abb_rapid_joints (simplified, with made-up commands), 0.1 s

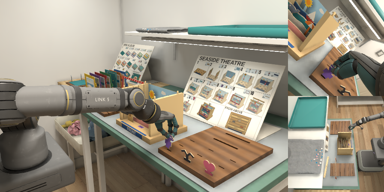R joints 111 67 88 122 -86 28 19, 459 -209 78, 23 0 -97, 97 0 23, 0, tips 14 39 101, 18 50 106, 4 49 106. Torso joints 474. Base. Camera -33 -779 445, 55 78 -29, 81 -58 -2
MoveAbsJ [110.8,67.2,88.5,122.2,-86.0,27.7,19.0], v10, fine, tool0;
g_MoveTo 0.0;
Set_thumb [13.6,39.0,101.5];
Set_index [17.9,49.7,106.1];
Set_middle [3.6,48.8,105.6];
Set_torso [473.8];
Set_base [0.0,0.0,0.0];

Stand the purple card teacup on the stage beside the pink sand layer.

MoveAbsJ [115.5,65.4,93.4,128.1,-85.2,27.4,22.4], v300, fine, tool0;
Set_thumb [13.8,47.6,97.4];
Set_index [17.6,44.5,104.5];
Set_middle [3.7,44.5,103.8];
